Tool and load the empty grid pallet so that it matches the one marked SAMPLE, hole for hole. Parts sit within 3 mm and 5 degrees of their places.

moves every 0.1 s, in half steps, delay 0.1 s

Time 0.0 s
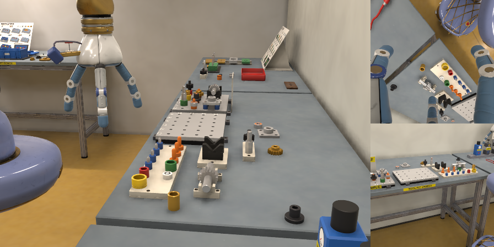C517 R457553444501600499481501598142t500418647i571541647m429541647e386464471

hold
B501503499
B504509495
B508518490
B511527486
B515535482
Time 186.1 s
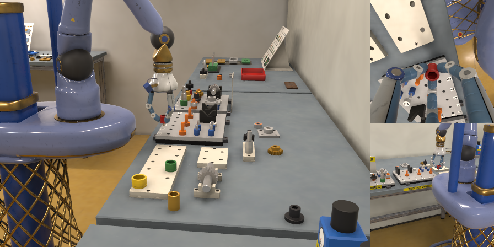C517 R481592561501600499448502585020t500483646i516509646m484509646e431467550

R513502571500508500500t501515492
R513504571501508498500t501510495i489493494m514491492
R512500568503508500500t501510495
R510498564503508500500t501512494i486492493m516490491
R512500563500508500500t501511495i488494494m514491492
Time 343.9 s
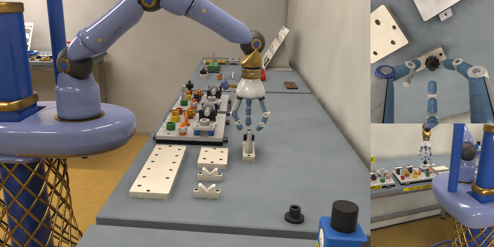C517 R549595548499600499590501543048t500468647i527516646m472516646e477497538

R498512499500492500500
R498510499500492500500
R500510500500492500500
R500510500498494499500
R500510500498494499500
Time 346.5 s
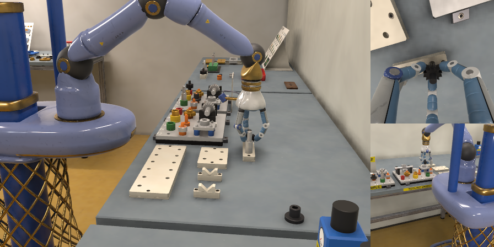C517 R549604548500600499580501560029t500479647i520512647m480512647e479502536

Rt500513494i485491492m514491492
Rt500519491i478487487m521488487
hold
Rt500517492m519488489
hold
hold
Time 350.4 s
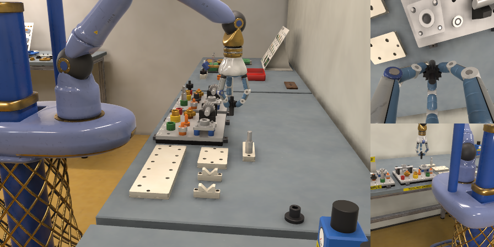C517 R536582567500600498580501560025t500480646i517510645m482510645e466484544

R466498550
R467500551i482487489
R467498551
R465498551
R463498550
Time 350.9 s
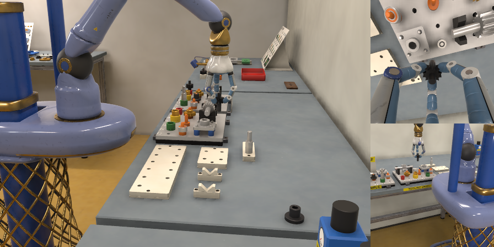C517 R527582581500600498580501560025t500480646i518510645m482510645e462479550

R466496550
R466494550
R463494550
R463498550
R464500548
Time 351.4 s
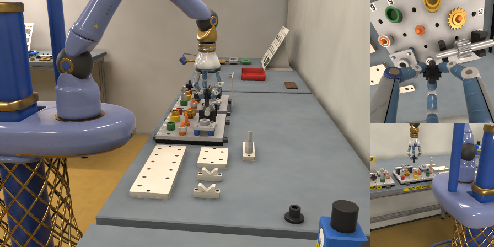C517 R517581594500600498580501560025t500480646i518510645m482510645e458476556

R464500548
R464500548
R467500548
R467500548
R468498546
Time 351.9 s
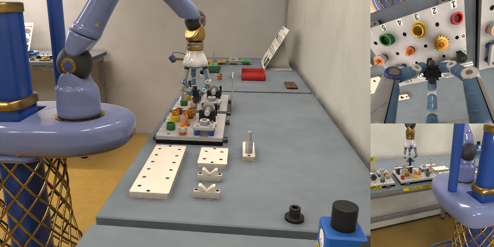C517 R507582607500600498580501560025t500480646i518510645m482510645e455474562

R468498544
R471500540
R473502537
R474502536i483486490e503502510
R474500536
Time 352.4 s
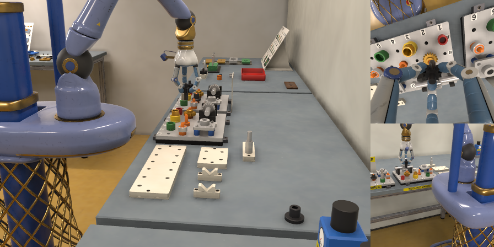C517 R499582619500600498580501560025t500480646i518510645m482510645e454474567

R477500533
R479502529
R484510523
R490518515
R497522508
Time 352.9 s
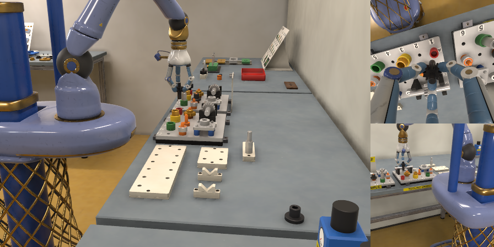C517 R493583628500600498580501560025t500480646i518510646m482510645e455475571

R498522503
R500520500
R501516498
hold
R500502500
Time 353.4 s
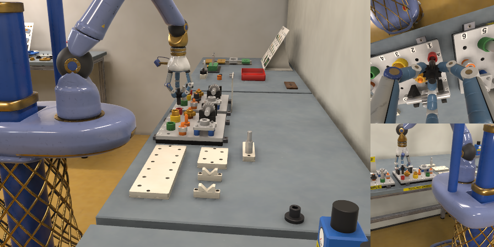C517 R493589629500600499580501560025t500480646i518510646m482510645e458477573

hold
hold
R500500500
R500502500
R500506500i482487489m517487490
R498506499502500501500
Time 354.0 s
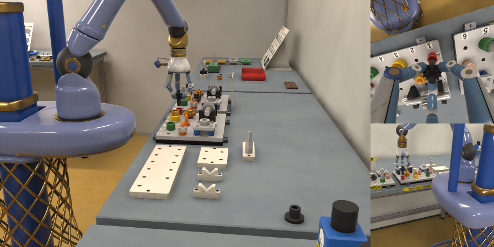C517 R493590629500600499580501560025t500480646i518510646m482510645e459477573

R498506499
R500506500
R500504500
R500502500
hold
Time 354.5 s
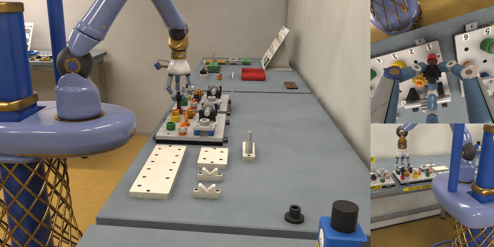C517 R493592629499600499580501560025t500480646i518510646m482510645e460478573

hold
hold
R500500500
R500502500
R502504501
R502506501
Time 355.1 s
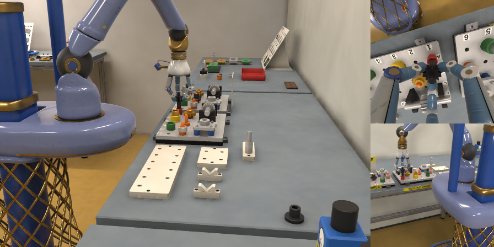C517 R493593629499600499580501560025t500480646i518510646m482510645e460478573

R500508500
R500508500
R501508498
R501506498
R500506497
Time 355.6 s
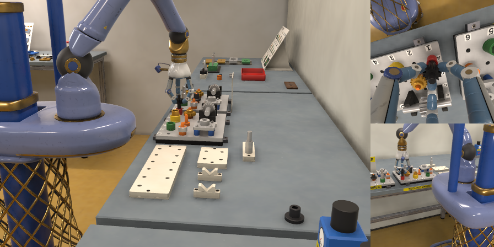C517 R493595629499600499580501560025t500480646i518510646m482510645e462479574

R500508497
R500508500t500518491i482487490m516487490
R500506500
R500506500
R500504500
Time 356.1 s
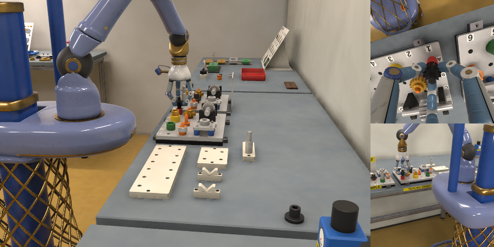C517 R493597628499600499580501560025t500480646i518510646m482510645e463480574

R500504500
hold
R500498500
hold
R501500498
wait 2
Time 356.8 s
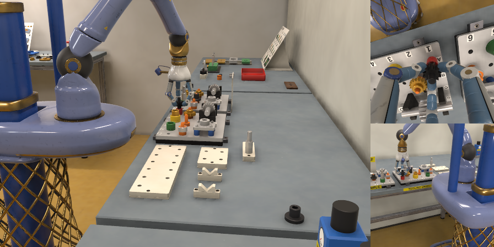C517 R493597629499600499580501560025t500480646i518510646m482509645e463480575

hold
Rt500513494i488491493m512491494
Rt500504499i496497499m504497499
Rt500499500i501500500m499500500
Rt500499500i501501500m499501500
Rt500499499i501501499m499501499
Rt500498499i501501499m498501499
Rt500494500i505503500m494503500
Rt500490500i508505501m492505501
R500500500t500493500i508505501m494504501
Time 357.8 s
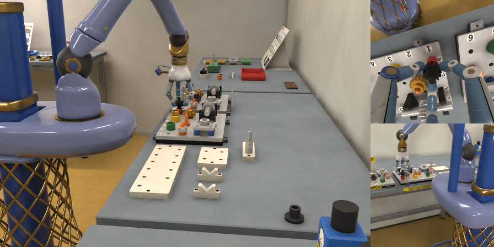C517 R493598628499600499580501560033t500475646i521512646m479512645e463480574

Rt500497500i504503501
Ri501501500
hold
hold
R500496500
R500494500
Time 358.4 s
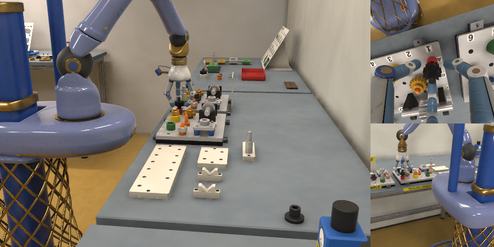C517 R493598628499600499580501560047t500469646i527516646m473515646e463480575

R500490500
R498486499
R498482499
R499480502
R499478502
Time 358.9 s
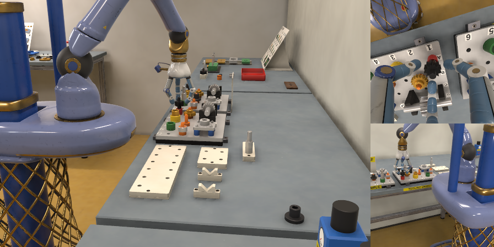C517 R493594628499600499580501560047t500469646i527516646m473515646e461479574

R498478499
R498476499500498500500
R497474500500494500500
R498474499500486500500
R502476494500478500500
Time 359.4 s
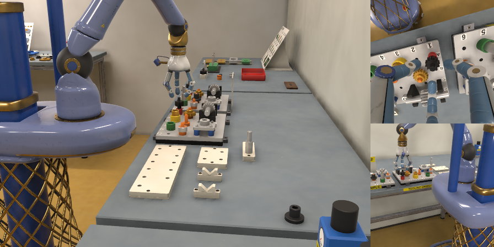C517 R493587629499600499578501563047t500469646i527516646m473515646e457476572

R510482485499472502500
R516492480499470502500
R517498478500470500500
R517498475500470500500
R517498475500470500500
